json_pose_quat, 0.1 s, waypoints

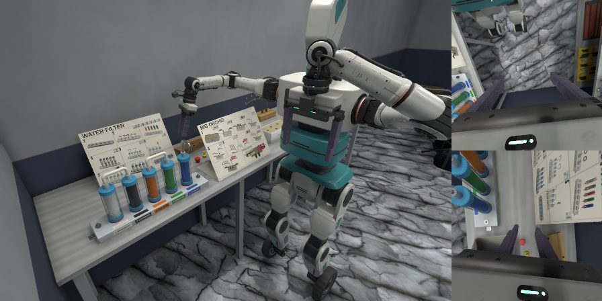R 402 -541 1003, 30 -7 -95, -21 -98 1, 46. L 406 170 1186, 0 0 -100, 0 100 0, 128. Base. Camera 982 476 1516, -57 -66 -48, -75 66 -2
{"right": {"position": [0.402, -0.541, 1.003], "rotation": [0.020, 0.982, -0.102, 0.156], "gripper": 0.046}, "left": {"position": [0.406, 0.170, 1.186], "rotation": [0.000, 0.000, -1.000, 0.001], "gripper": 0.128}, "base": [0.000, 0.000, 0.000]}

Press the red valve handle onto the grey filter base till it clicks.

{"right": {"position": [0.367, -0.543, 0.979], "rotation": [-0.006, 0.979, 0.036, 0.200]}, "base": [0.001, 0.000, 0.000]}
